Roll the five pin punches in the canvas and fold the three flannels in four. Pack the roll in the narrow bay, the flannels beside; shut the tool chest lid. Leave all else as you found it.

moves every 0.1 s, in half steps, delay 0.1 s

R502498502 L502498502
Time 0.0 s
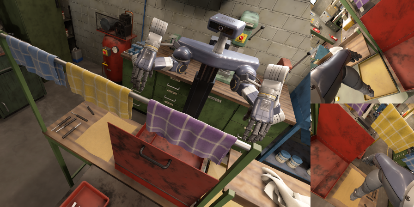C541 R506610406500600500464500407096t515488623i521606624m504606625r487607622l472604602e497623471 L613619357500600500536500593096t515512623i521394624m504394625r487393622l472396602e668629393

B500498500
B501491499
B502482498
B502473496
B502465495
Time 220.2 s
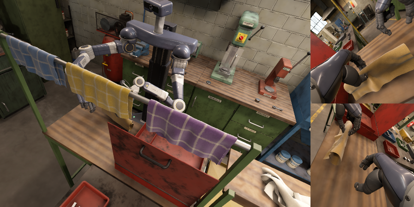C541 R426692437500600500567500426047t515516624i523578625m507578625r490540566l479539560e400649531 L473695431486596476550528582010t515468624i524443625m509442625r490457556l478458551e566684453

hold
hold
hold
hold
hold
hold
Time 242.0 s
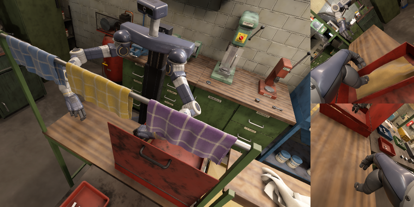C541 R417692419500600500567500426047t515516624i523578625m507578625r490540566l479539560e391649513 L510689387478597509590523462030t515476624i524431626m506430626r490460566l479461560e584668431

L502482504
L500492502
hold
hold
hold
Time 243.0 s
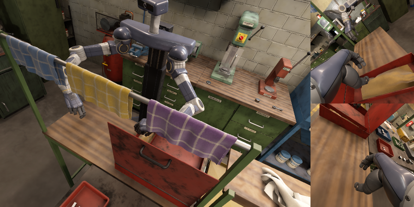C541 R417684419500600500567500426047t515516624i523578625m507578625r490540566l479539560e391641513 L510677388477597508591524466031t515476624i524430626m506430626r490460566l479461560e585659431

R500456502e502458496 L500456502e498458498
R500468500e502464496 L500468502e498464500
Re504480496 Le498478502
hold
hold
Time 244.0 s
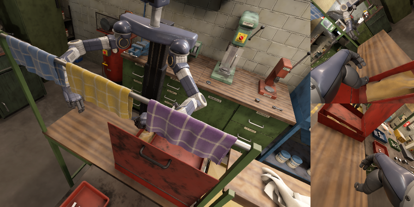C541 R417673420501600497564497423047t515516624i523578625m507578625r490540566l478539560e390634516 L508667389475596507592526471032t515477624i524430626m506429626r490460566l479461560e587653432

R497418528486524493500e482478551 L469432533500472512500t500502500i500498500m500498500
R497412532484526493500e482474557 L465424537501470514500e516504511
R497412532484526491500i500499500e488476555 L465424537501470514500t501502500i500498500m500498500e514496507
R497414530486526491500e490476552 L467426535500470512500
R497416528486526493500e494474544 L467426535501470514500t500502500i500498500m500498500
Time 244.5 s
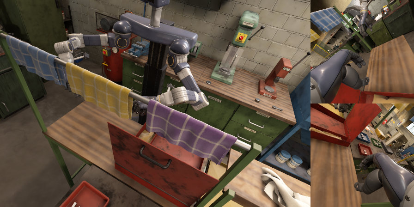C541 R416650427506598482542481411047t515516624i523578625m507578625r490540566l478539560e386627532 L499647398463593499593537497037t515479624i524427626m506427626r490460566l479461560e591653435

R497416526484528493500e496474544 L465426533501470514500
R495414526484528491500e498470542 L463426533501470514500t500502500i500498500
R495414526486526493500e498466540 L461426534500470512500
R495414522484524495500e501462534 L459420530498472512500m500499500
R495414520484522497500 L457416524496476512500t500501500i500499500
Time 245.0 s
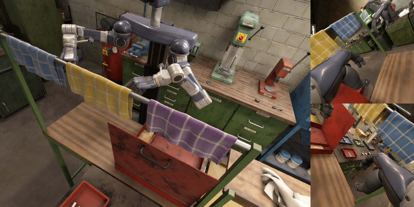C541 R415624433505593464515464408047t515516624i523577625m507578625r490540566l478539560e386618544 L487624406454588486584548524042t515481624i524425626m506425626r490460566l479461560e591644431

R493414518484520499500 L453414520496480512500t500501500
R491416516484520501500e505462522 L449416518496482512500
R490414512484520501500e507454520 L449414516494482512500t500501500i500499500m500499500
R490412510484520501500e504468504 L451414516494482510500t500501500
R490418508486518501500e499496480 L455420514494484510500
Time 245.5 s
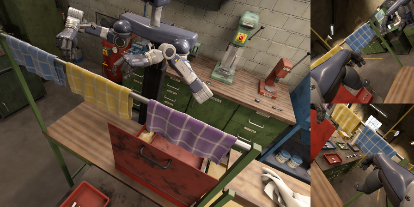C541 R412603436498587451500451413047t515516624i523577625m507578625r490540566l478539560e387608549 L474603410449583475575556535044t515482624i524424626m506424626r490460566l479461560e581624421

R494450506490512500500e495520466 L472450509496490506500
R500482502e493534464
R502494500i500501500e495532464 L500494500500498502500t500501500
R498468504494508500500e497516470 L484468503498492506500
R494436508488516500500e501484480 L466436507496486508500
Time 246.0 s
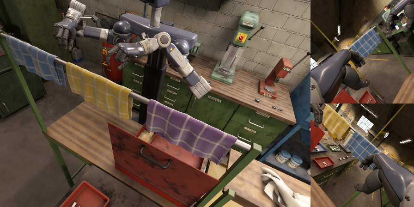C541 R410593436494584446493446416047t515516624i523578625m507578625r490540566l479539560e386614541 L469593410448580470570560539045t515483624i524423626m506424626r490460566l479461560e575615419

R496450510490512500500e501488480 L472448511496490506500
R498480506e499514470
R500492500e499526462 L498492500i500499500m500499500
R498470496494508500500e501500472 L482470497498492504500
R492442496488518502500e503470484 L462440497496484508500
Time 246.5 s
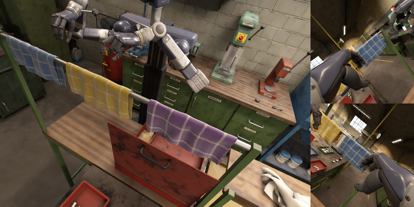C541 R408584437490581442487441420047t515516624i524578625m507578625r490540566l478539560e386614534 L463584411447577465565564542046t515483624i524423626m506423626r490460566l479461560e568606418

R492452502490514502500e503482478 L468450503496488506500
R498480504e503512464 L488478506
R500492500498502500500t500499500e502524460 L498492500498498502500t500501500
R495474486496506500500e506506454 L484474491498494504500e468490499
R489446474492512502500m500501500e510476456 L461446481496490506500t500501500i500499500m500499500e432480503
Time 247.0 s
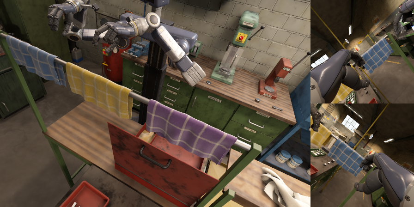C541 R406576435484577438481436425048t515515624i523578625m507578625r490540566l478539560e387614525 L457575410447574459559567546046t515484624i524423626m506423626r490460566l479461560e560599419

R483438465492514502500e516468445 L451438474496488504500e426470509
R478440457492514502500i500501500e520470439 L451442466496488504500t500501500i500499500m500498499e428474511
R478446447492514504500e525478433 L452446458496488504500i500499500e422490511
R480452441492514504500e528480437 L456454456496488504500t500501500e427494515
R486462449494510502500 L466464461496490504500e447490516
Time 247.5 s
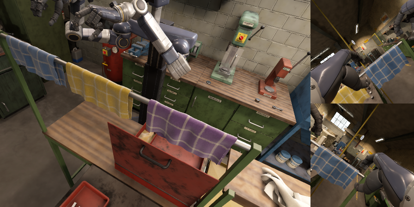C541 R399560422475573436473431433049t515515624i524579625m507579625r490540566l479539560e393606509 L443560400450572452552569550049t515485624i524421626m506421625r490460566l479461560e539594422

R491472466494508502500 L477472473496492504500e458494512
R495484486 L490482488e474500507
Le490502502
hold
R504498502
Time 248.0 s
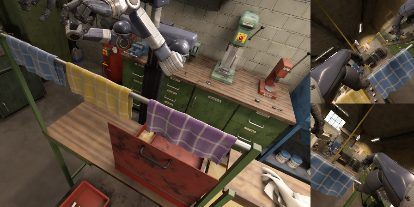C541 R397557417472571435471429435049t515515624i524579625m507579625r490540566l479539560e395603506 L439556396451570449549571551049t515485624i524421626m506421625r490460566l479461560e534593424

hold
L502500500
R498502496 L500502496500498500500
R491510486 L493510486500496500500
R481522473500498500500 L485522471500494500500
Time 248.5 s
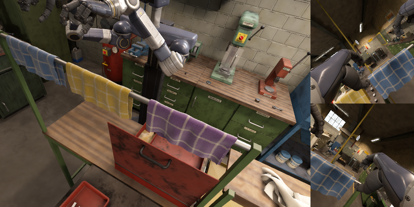C541 R396558415472571435472429435049t515515624i524579625m507579625r490540566l479539560e395604505 L438558393452570448548571552049t515485624i524421626m506421625r490460566l479461560e533593424

R472532457500496500500 L474534455500492500500
R468538451500496500500 L472538449500490500500m500501500
R472536455 L474538453500492500500
R479532465498498500500t500502500i500499500m500499500 L483530463498494500500t500498500i500501500
R489524474t501508499i500497500m500496499r500500499l500500499 L489524474t501492500i500504500m500502500r500500499l500500499
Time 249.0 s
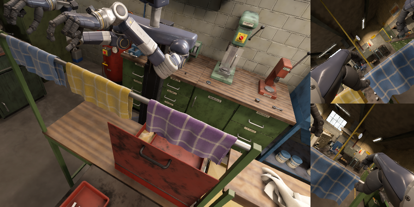C541 R388568403474571435473430434049t515515624i524579625m507579625r490540566l478539560e395611502 L431567381456571445545571555049t515485624i524421626m506421625r490460566l479461560e528598424

R493520482t500501500i500500501m500499500r500500501l501500500 L495520480t501497500i500502500m500501500r500499500l500499500
R493520482t501509499i500496500m500496499r500500499l501500499e500510498 L495520482500500502500t501488498i499506499m500506499r500500498l500500498
R493520482t500499501i500498500m500499501r500500501l500500501e500508498 L495520482t500501500i500501500m500502501r500500501l500500501
R494516488t500504500i500497500m500498500r500500499l500500499e502510496 L495516486l500500501
R498510494t499496501m500500501r500500501l500500501 L498512492m500499501r500500501
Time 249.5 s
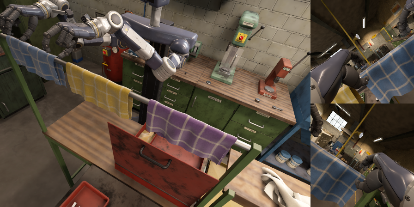C541 R385574398474571434473429435038t515522624i524575626m507575625r490540566l479539559e395614501 L428573375455570445544571555040t515480624i524425626m506425626r490460566l478461560e527602424

R502502498
hold
Rt500499500
Ri500501500
hold
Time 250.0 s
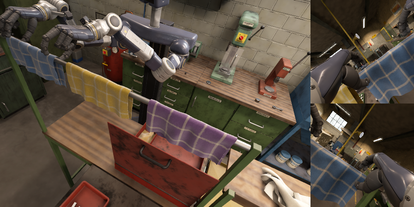C541 R385574398474571434473429435042t515519625i524575626m507575626r490540567l479539560e395615501 L428574375455570445544571555041t515481624i524425626m506425626r490460566l478461560e527602424

hold
L506498500
hold
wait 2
R502500500t500502500i500498500m500498500r500500499l500500499 L504500500t500498500i500502500m500502500e502496500
R502500498t500507499i500496499m500496499r500500498l500500498 L502502498t500493499i500504499m500504499r500500499l500500498
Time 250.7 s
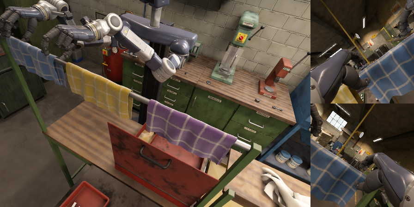C541 R385574398474571434473429435041t515519625i524575626m507575626r490540566l479539560e395615501 L428574375455570445544571555041t515481624i524425626m506425626r490460566l478461560e527602423

R502500498t500506500i500494500m500494500r500500499l500500499 L502502496t500495500i500506500m500506500r499500500l501500500
R502500498i500495500m500495500 L502502498t500496500i500505500m500505500r500500501
Rt500503500i500496500m500496500r500500501l500500501 L502500500t500497500i500504500m500505500r500500501l500500501
Ri500499499 Lt500499500i500501500m500502500
Rt500507499i500497500m500496499r500500499l501500499 Lt500494499i500503499m500503499r500500498l500500498
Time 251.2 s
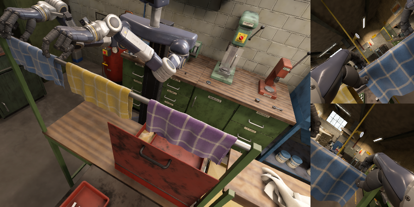C541 R384574397474571434473429435027t515526624i523568625m506568625r490540566l478539559e396615500 L428574374455570445544571555027t515474624i524432625m506433625r490460567l479461560e527602423

Rt500501500i500499500m500499500r500501500l501500500 Lt500497500i500505500m500505500r500500499l500500499
Rt500504499i500497500m500497499r500500499l500500499 Lt500497500i500504500
Rt500503500i500496500m500496500r500500501l500500501 Lt500497500i500503500m500504500r500500501l500500501
Lt500496500i500503500m500503500
Ri500496501m500497501
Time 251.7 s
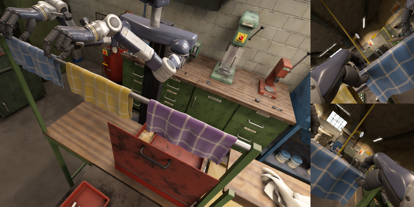C541 R384574397474571434473429435018t515530624i524564625m506562625r490540566l479539560e396615500 L428574374455570445544571555019t515471624i524438625m506438625r490460566l478461559e527602423

Rt500501500i500499500m499500500 Lt500499500i500499500m501500500
Rt500506499i500497499m500497499r500500499l500500499 Lt500494499i500502500m500503499r500500499l500500499
Rt501511497i499495498m500495498r500500497l500500497 Lt500489497i499504499m500505498r500500497l501500497
Rt501512497m500494498l501500497 Lt501487497i499506499m499506498
Rr500500497 Lr500500497l501499497
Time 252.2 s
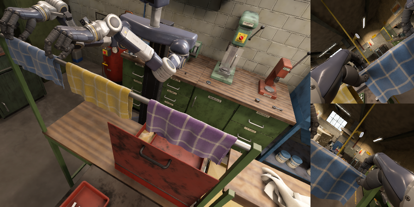C541 R384574397474571434473429435015t515532624i523561625m506561625r490540564l479539557e396615500 L428574374455570445544571555015t515470624i523440625m506441624r490460564l479461557e527602423

Rr500500497l501501497 Lt501487497r500500497
Ri500495499 Li499505498m500504498r500500497l500500498
Rr500500497l500500498 Lt501487496m500505498r500500497l500500498
Rr500500497l500500498 Ll500500498
Rl500500498 Lr500499497l500499498
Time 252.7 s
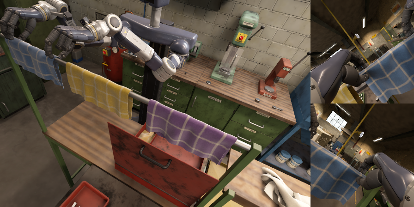C541 R384574397474571434473429435014t515532624i524561625m506560625r490540559l479540553e396615500 L428574375455570445544571555014t516470624i523440625m506442624r490460559l479460554e527602423

Rr500501498l500501498 Li500505499l500499498
Rt501512496r500501498 Lr500499498l500499498
Rl500501499 Lr500499499
Rr499501499l500501499 Lr500499499l500499499
Rt501512497
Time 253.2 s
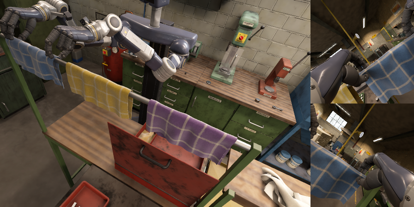C541 R384574397474571434473429435013t515532624i524561625m506560625r490541557l478541551e396615500 L428574375455570445544571555014t516470624i524440625m506442624r490459557l478458551e527602423

Rr500501499 Lr499499499
Rr500502499
Ri499495498 Lr500499499
Rm500495498
hold
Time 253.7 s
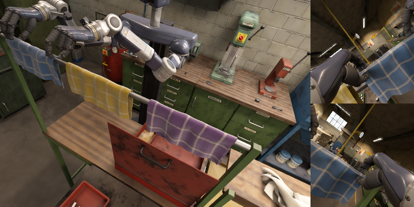C541 R385574397474571434473429435013t515532624i524561625m506560625r490543556l478541551e396615500 L428574375455570445544571555014t516470624i524440625m506442624r490457556l478458551e527602423

hold
R502500500 L502500500
R502498500t501514496i499494498m499494498 L504498502t500484496i499506498m500505498
R504496502 L504496504
R504496504t501510497i499496499m500496499 L504496504m500506498
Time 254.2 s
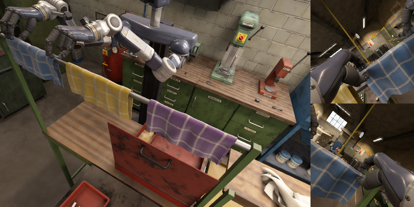C541 R385574398474571434473429435012t515533624i524560624m506560625r490543556l478541551e396615500 L428574375455570445544571555013t516469625i524441625m506442624r490457556l478458551e527602423

R504496504t500507498i500498500m500497499r500499502l500500501 L504494504t500484495i499506498
R502496504r500499503l501499502 L504496502i499505498
R502496502t500506499i500498500m500497499l501499502 L504498502i499504499m500505498
R502496502t500506498m500497499 L504498500
R504494502t500507498i499498499m500497499 L504498502t500493498
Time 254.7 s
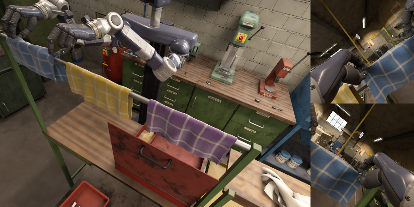C541 R385573399474571434473429435004t516538623i523557624m506557624r490542559l479541553e396614500 L429572376455570445544571555000t516460622i523445624m507446623r490457556l478458551e528601424

R504494504t500508498i499497499m500496499r500500499 L504496504
R506494504t501507498l500501499 L504494506t500492498i500504499m499503499
R506492506t501507498i500497499m500496499r500501498 L504494508m499504499
R506492508t501508497i500496499l500501498 L506492508
R506492510 L508490508t500492497i499505498m500505498
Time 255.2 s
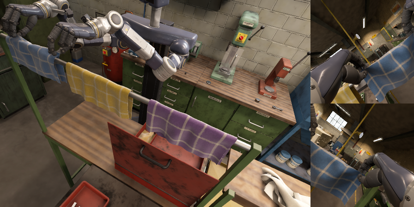C541 R386571399474571434473429435000t516541622i523556624m507555624r490543557l478542552e395613501 L429571377455570445544571555000t516459623i523445625m506447624r490457556l478458551e528600424

R508490510i499496499m499495498r500500499 L508490510
R508488510i499496499 L508492510
L506494506
R504496504
Rt501509497
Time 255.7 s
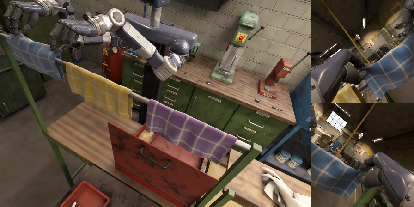C541 R386570401474571434473429435000t516541622i523555624m506554624r490543556l478542551e395612501 L430570378455570445544571555000t516459623i523445624m506447624r490457556l478458551e528600424

Ri500496498
hold
hold
hold
hold
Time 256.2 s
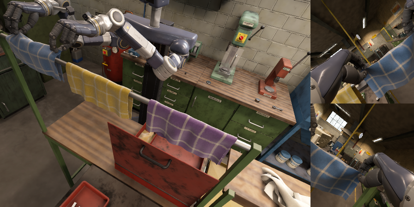C541 R386570401474571434473429435000t516542622i524555624m506554624r490543556l478542551e395612501 L430570378455570445544571555000t516459623i523445624m506447624r490457556l478458551e528600424

hold
hold
hold
hold
hold
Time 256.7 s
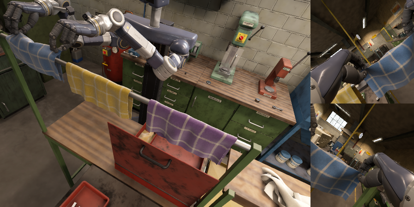C541 R386570401474571434473429435000t516542622i524555624m506554624r490543556l478542551e395612501 L430570378455570445544571555000t516459623i523445624m506447624r490457556l478458551e528600424

Lt501491497
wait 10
R506492508 L506490508
R511484514t501512495i498494498m500494497 L511482516t501487495i499508498m499507497
R515474523t501513495i498493498m500493497 L515474525
R517470529 L519470529t501486494i498508497
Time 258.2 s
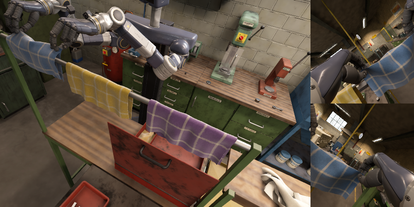C541 R387568402474571434473429435000t516542622i523555624m506554624r490543556l478542551e395611502 L431568380455570445544571555000t516459623i524445625m506448624r490457556l478458551e528598424

R521470533 L521470531t501485494i498508497m500507497
R523474535t501514494i499492497 L521474533e510482502
R523480537502500500500 L526480539502500498500
R528484543504498500500 L528484545i498509497
R530490547504498500500e493490518 L530490547504500498500
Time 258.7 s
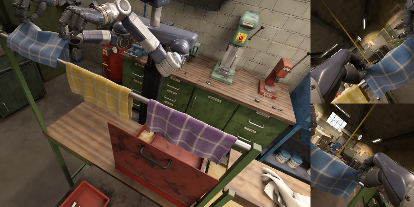C541 R393561412474571435473430434000t516542623i524555624m506554624r490543556l478542551e394607505 L436561389456571445544571555000t516459623i523445625m506448624r490457556l478458551e531594424

R532494549504498500500e491492520 L532496549504500498500t501484494e504502498
R532502549504498498500e493498518 L532502549504500496500m500507497e498514496
R534510547506498498500 L534510545504500496500
R536528541508498498500 L536528541506500496500m500508496
R537544537508498498500 L537546533508500496500t501483493i498510496
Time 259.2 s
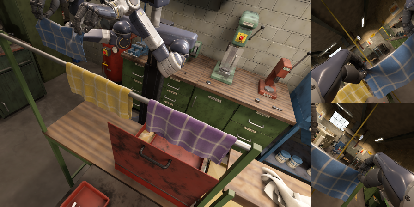C541 R401562425476574437474433431000t516542623i524555624m506554624r490543556l478542551e392607510 L444562402457574447546568557000t516459623i523445625m506448624r490457556l478458551e533596423

R537564523510498496500 L537564523508500494500
R534576511510498496500 L534578511508500492500
R532582505510498498500e494544506 L532584505510500492500e531548481
R532582503510496498500e496542508 L530584503510500494500e533550485
R532582501510496496500e498546504 L528584501508500494500e534554487
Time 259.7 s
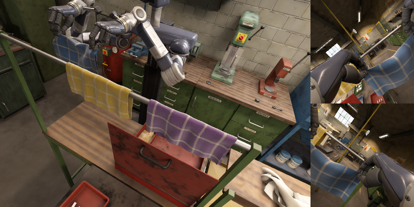C541 R410582429479579443473439425000t516542623i524555624m506554624r490543556l478542551e390619513 L453582406462580453550561562000t516459623i524446625m507448624r490457556l478458551e541608418

R530584499510498496500e502548500 L528586499508500494500e532556489
R530588495510498498500e504552500 L528588495508500494500e536560491
R530594489510496498500e506558504 L530594491506500494500e540566494
R527596485508496498500e508560504 L528596487506500494500e540570500
R525596485506498498500e510560506 L523596485506498496500e540568504
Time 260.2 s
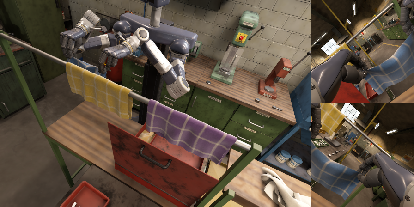C541 R418610427484585450474447419000t516542623i524555624m506554624r490543556l478542551e391634514 L461610404467585458553553566000t516459623i524446625m507448624r490457556l478458551e552625416

R525596485508498498500e514560505 L523598485508498496500e542568510
R525592485508498498500e518558505 L523594485506500496500e543566514
R525594483508498498500e518558507 L525594485506500494500e545566518
R525596483506496498500e520558509 L527594485506500494500e543564522
R523596485506496498500e520554511 L525594485506500496500e543562528
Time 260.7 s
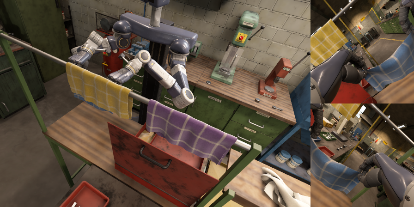C541 R424634422486588455474453416000t516542623i524555624m506554624r490543556l478542551e396650516 L467634400471588463555547569000t516459623i524446625m507448624r490457556l478458551e564644421

R524592487506498498500e522550511 L523594485506498496500e541558530
R520574489506498500500 L518576487506498496500e531544527
R516552493504498500500 L514554493e521532521
R508526498 L508528498
R502508500
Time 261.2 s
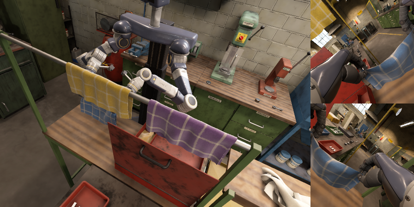C541 R429655419488591459475458413000t516542623i524555624m506554624r490543556l478542551e400659518 L472655396474590466555543572000t516459623i524446625m507448624r490457556l478458551e571655427

hold
hold
hold
hold
L500498502
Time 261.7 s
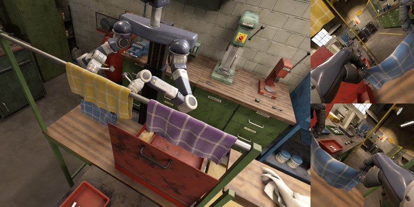C541 R429655419488591459475457413000t516542623i524555624m506554624r490543556l478542551e400659518 L472655396474590466555543571000t516459623i524446625m507448624r490457556l478458551e571655427

R500496502
hold
R500498502
hold
hold
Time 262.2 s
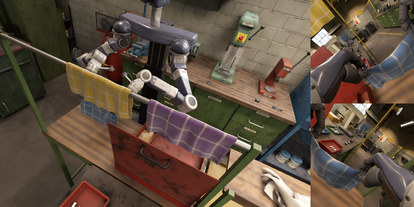C541 R429655419488591459475457413000t516542623i524555624m506554624r490543556l478542551e400659518 L472655396474590466555543571000t516459623i524446625m507448624r490457556l478458551e571654427

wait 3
B500503500
B500512500
L502498502 B500525500
B500536500
B500546500
